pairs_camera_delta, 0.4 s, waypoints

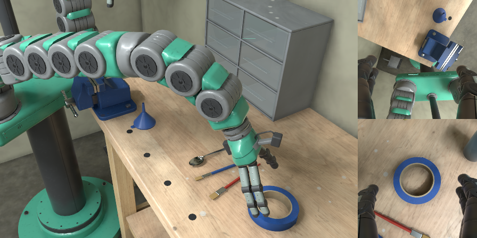R 195 147 776, 48 80 35, -39 56 -73, 126, tips 0 -75 146, 12 74 147, -12 74 147. L -143 -358 1009, 0 80 60, -61 48 -63, 126, tips 0 75 145, 12 -74 147, -12 -74 147. Camera 664, 0 -80 -60

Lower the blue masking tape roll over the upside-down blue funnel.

R: position x=+18 y=+49 z=+30 rotation rx=-0.4 ry=+0.4 rz=-0.5 thumb thumb_x=+0 thumb_y=+0 thumb_z=+0 index index_x=+0 index_y=+0 index_z=+0 middle middle_x=+0 middle_y=+0 middle_z=+0 | L: position x=+0 y=+0 z=+0
